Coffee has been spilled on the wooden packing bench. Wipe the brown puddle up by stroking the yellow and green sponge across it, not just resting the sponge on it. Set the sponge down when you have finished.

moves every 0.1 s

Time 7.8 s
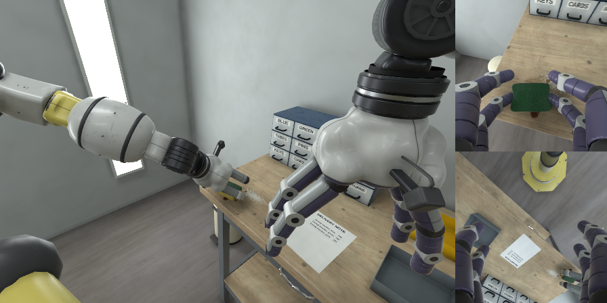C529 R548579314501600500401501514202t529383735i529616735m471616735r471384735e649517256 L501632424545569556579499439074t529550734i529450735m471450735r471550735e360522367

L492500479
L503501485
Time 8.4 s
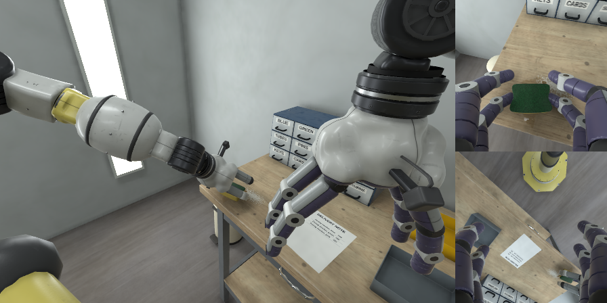C529 R548579313501600500401501514202t529383735i529616735m471616735r471384735e648516256 L505633425544570556579499439074t529550734i529450735m471450734r471550734e364520368

L517501527
L517500527
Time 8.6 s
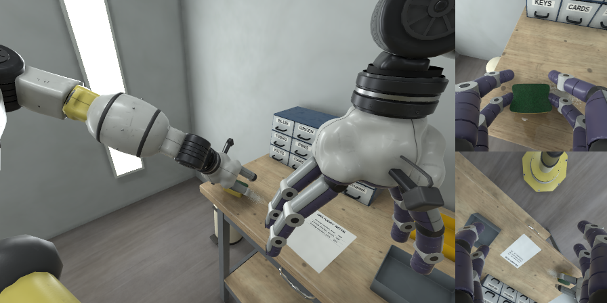C529 R548579314501600500401501514202t529383735i529616735m471616735r471384735e648516256 L510633431544571556579499439074t529550734i529450735m471450734r471549734e369519370

L517500529
L517498528
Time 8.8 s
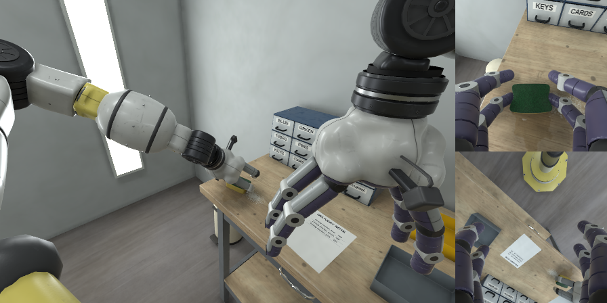C529 R548579314501600500401501514202t529383735i529616735m471616735r471384735e648516256 L514633437544571555579499439074t529550734i529450735m471450734r471549734e374518371

L517491521
L517482512r500495499e513493501
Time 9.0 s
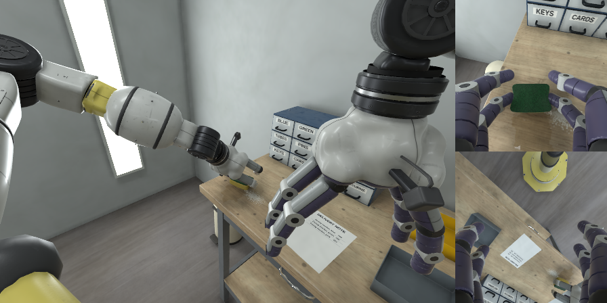C529 R548579313501600500401501514202t529383735i529616735m471616735r471384735e648516256 L517631441544571555579499439074t529550734i529450735m471450734r471549734e378517372

L518475507
L518475506
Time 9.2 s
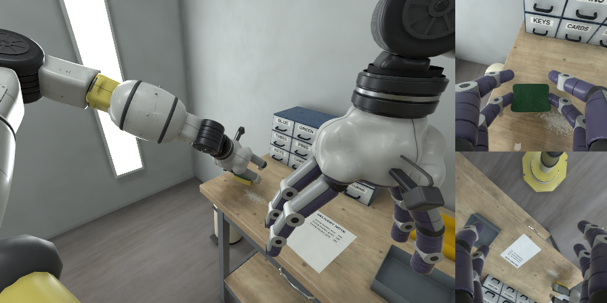C529 R548578314501600500401501514202t529383735i529616735m471616735r471384735e648516256 L521626443544571556579499439074t529550734i529450735m471450734r471549734e381515372

L512484505
hold
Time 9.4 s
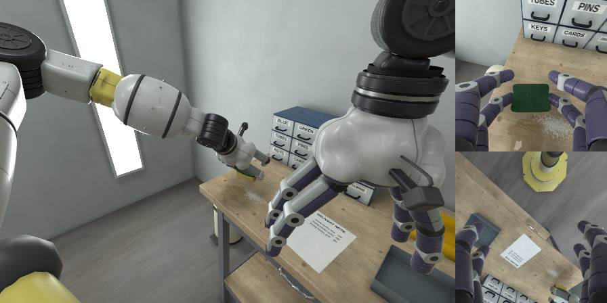C529 R548579314501600500401501514202t529383735i529616735m471616735r471384735e648516256 L523623443544571556579499439074t529550734i529450735m471450734r471549734e383512371

hold
hold
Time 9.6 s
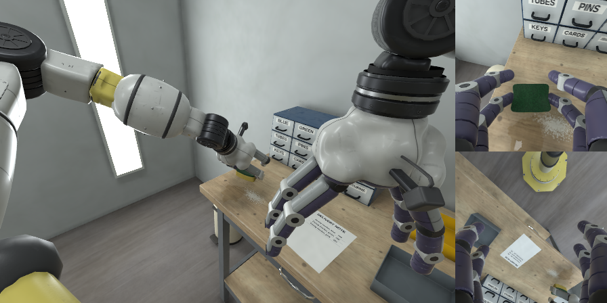C529 R548578313501600500401501514202t529383735i529616735m471616735r471384735e649516256 L523623443544570556579499439074t529550734i529450735m471450734r471549734e384512371

Lm500505500
hold
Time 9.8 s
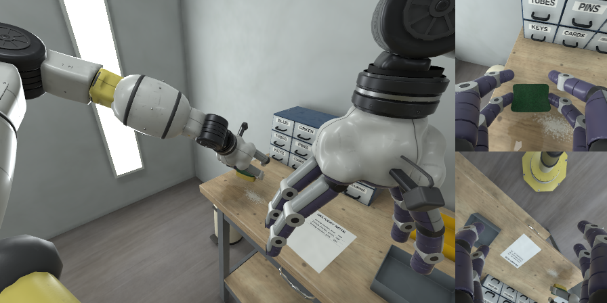C529 R548578314501600500401501514202t529383735i529616735m471616735r471384735e648516256 L523623443544570556579499439074t529550734i529450735m471450735r471549734e383512371

Lr500496500
hold
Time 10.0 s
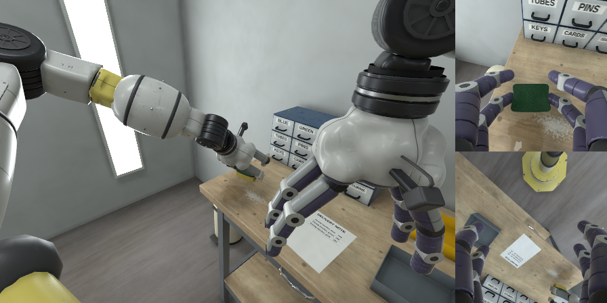C529 R548578314501600500401501514202t529383735i529616735m471616735r471384735e648516256 L523623443544570556579499439074t529550734i529450735m471450735r471550735e383512371

L503502502m500505499
L512508507r500495499
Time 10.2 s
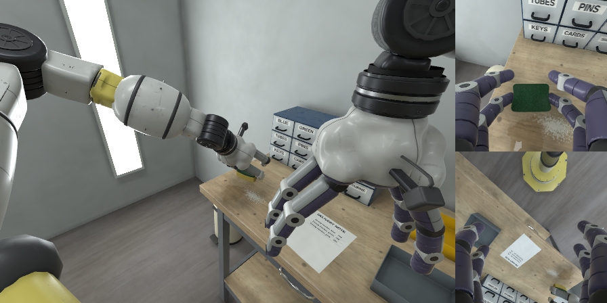C529 R548578314501600500401501514202t529383735i529616735m471616735r471384735e649516256 L524623444544570556579499439074t529550734i529450735m471450735r471550735e384512372

L520514510
L519518509
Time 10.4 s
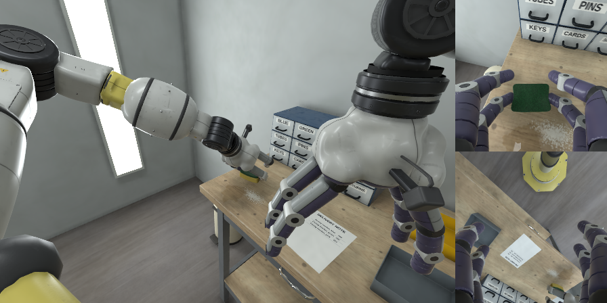C529 R548578313501600500401501514202t529383735i529616735m471616735r471384735e648516256 L528627446544571555579499439074t529550734i529450735m471450735r471550735e388513373

L512517506
L506514502
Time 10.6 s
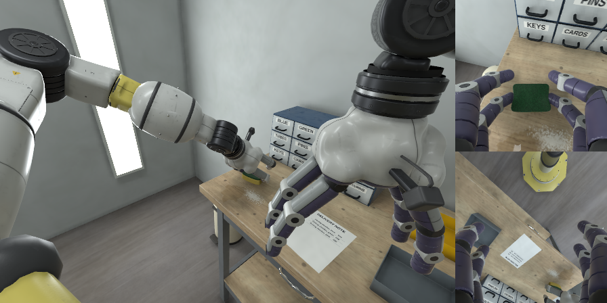C529 R548578314501600500401501514202t529383735i529616735m471616735r471384735e648516256 L530630447544571556579499439074t529550734i529450735m471450735r471550735e393515375

L504513501
hold
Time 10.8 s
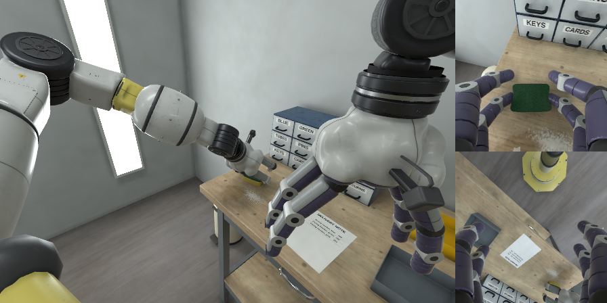C529 R548578314501600500401501514202t529383735i529616735m471616735r471384735e648516256 L531632447544570556579499439074t529550734i529450735m471450735r471550735e394516376

Lr500495499
Lm500505499
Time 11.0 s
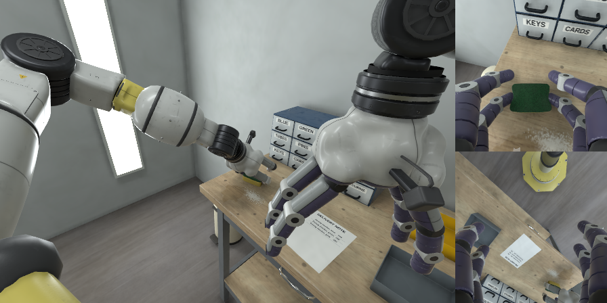C529 R548578314501600500401501514202t529383735i529616735m471616735r471384735e648516256 L531633447544570556579499439074t529550734i529450735m471450735r471550734e394517376

L500501500m500505498
hold
